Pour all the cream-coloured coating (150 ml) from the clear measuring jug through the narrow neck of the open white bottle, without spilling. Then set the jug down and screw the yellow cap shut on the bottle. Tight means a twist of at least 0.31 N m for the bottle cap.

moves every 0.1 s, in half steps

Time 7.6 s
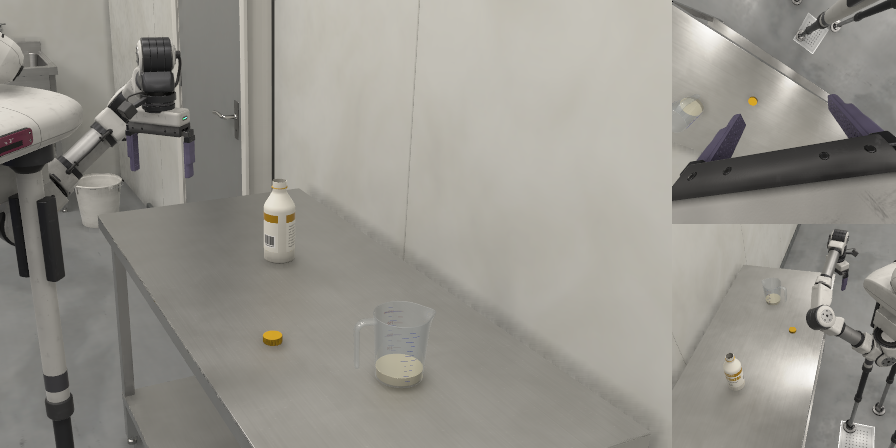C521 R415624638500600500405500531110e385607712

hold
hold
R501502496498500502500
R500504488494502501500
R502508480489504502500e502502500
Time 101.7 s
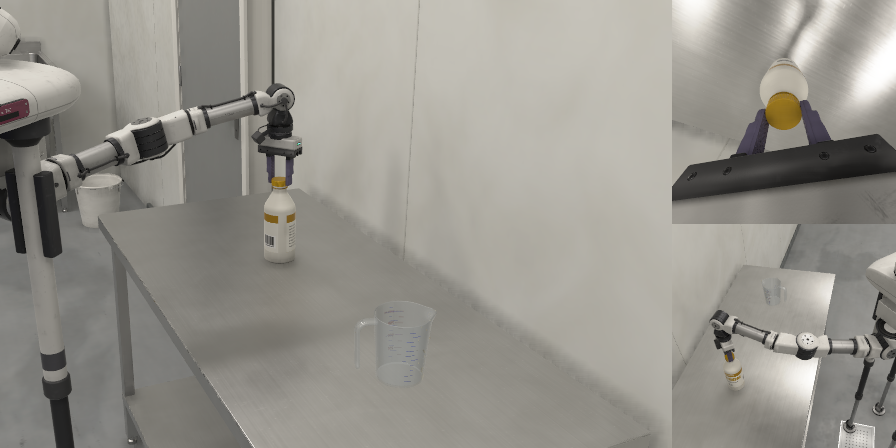C521 R466672773500600500412500547042e387632733

R500510500500550502500
R500510502500548500500
R500512502500548500500
R500512500500548502500
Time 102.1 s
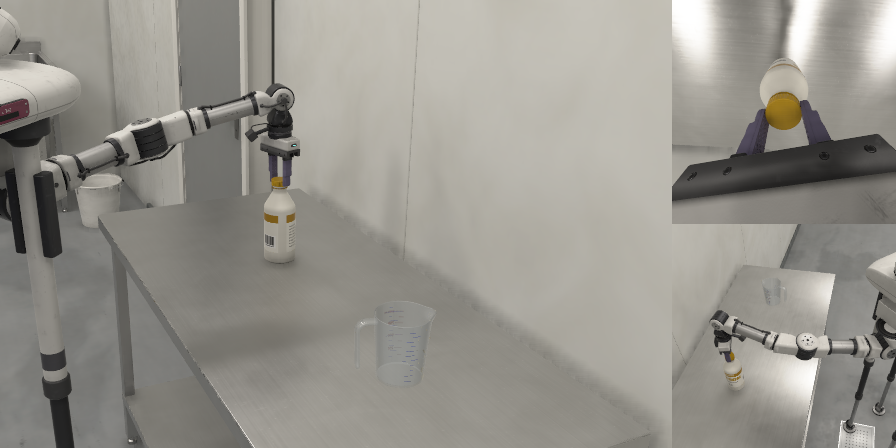C521 R466672772501600500434501575042e387632734

R500510500502548502500
R500510502500550500500
R498512502500550500500
R500512502502548502500
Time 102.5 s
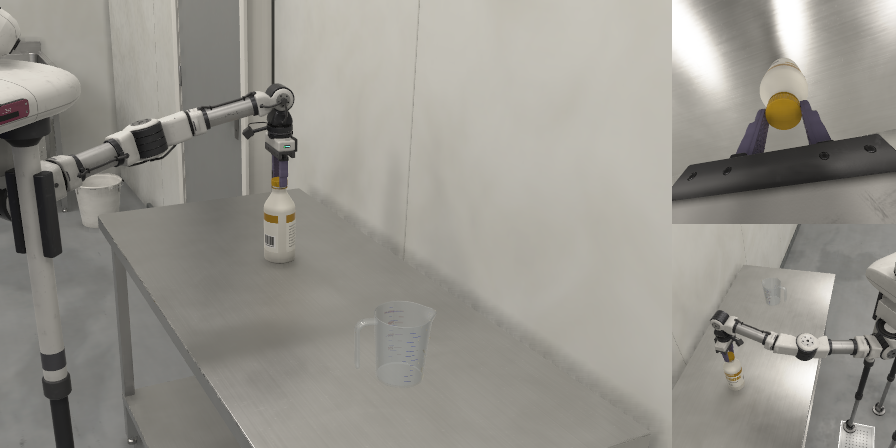C521 R466672772501600500465500594042e387633734

R500512502500548502500
R500510502500548502500
R500510502502548500500
R500510502502548500500
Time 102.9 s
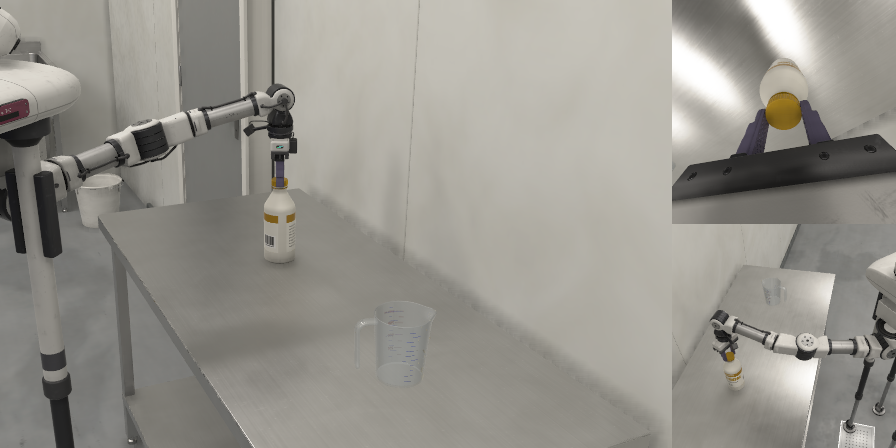C521 R466672772500600500500500600042e387633734

R500512502500548500500
R500512502500550500500
R500510502502550500500
R500510502502548500500
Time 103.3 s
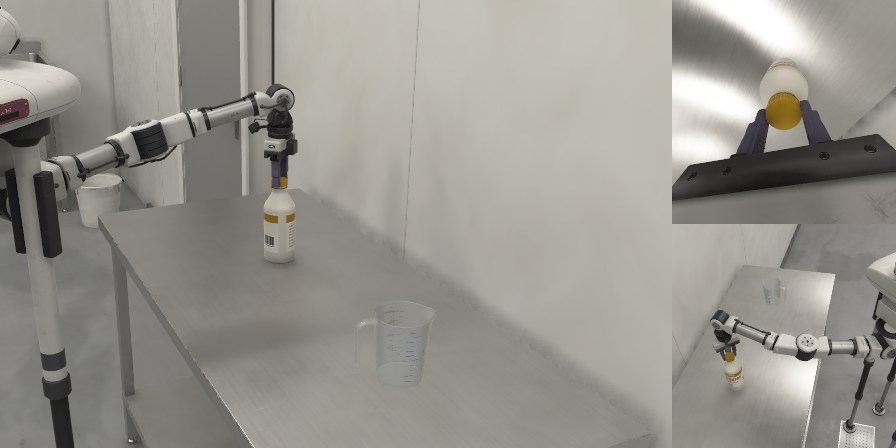C521 R466672772500600500536500593042e387634734

R500510502500548500500
R499510504500548500500
R500510502502546500500
R502510502502540500500
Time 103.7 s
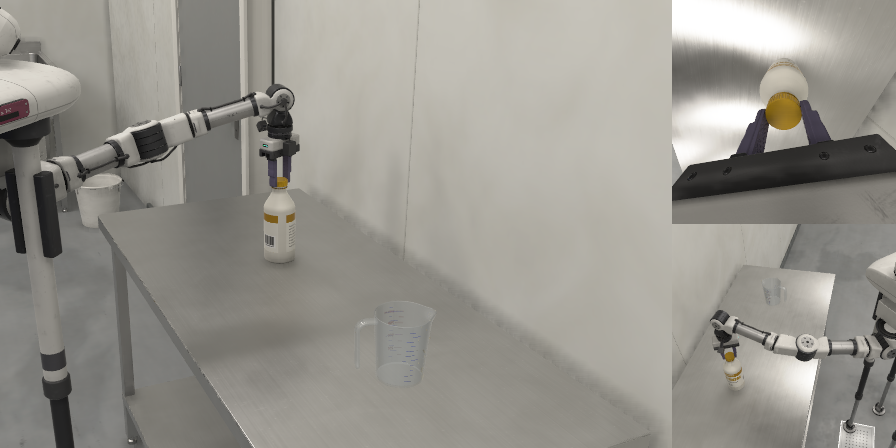C521 R466672772500600500565500576042e387634734

R501512504500530500500
R499510504500522500500
R500510502502514500500
hold
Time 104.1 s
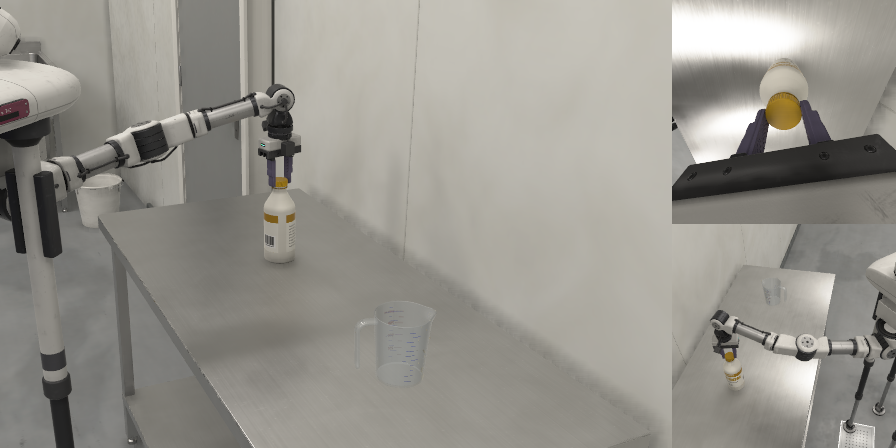C521 R466672772500600500575500566042e387634734

R501510504500502500500
hold
hold
R500510502
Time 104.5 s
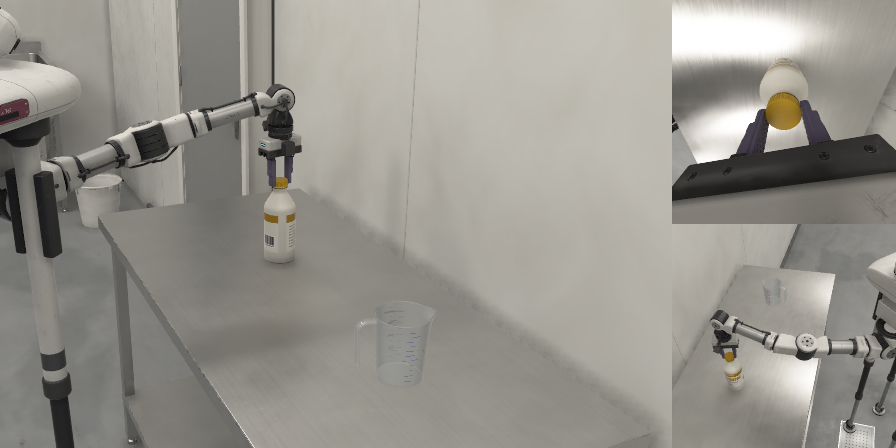C521 R466672772500600500575500566042e388634733

hold
hold
R499514504500502500500
R501518504500506500500
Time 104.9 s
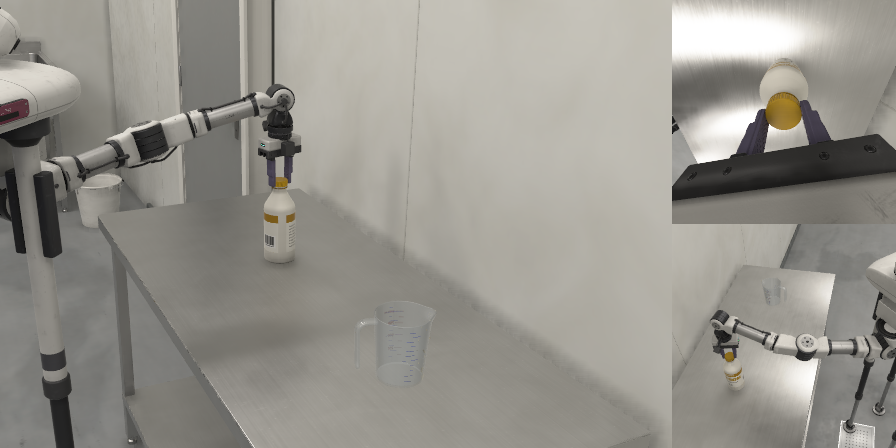C521 R466672772500600500576500565042e387634734

R501524504500508500500
R502526502500510500500
R501528504500512500500
R501530504500514500500
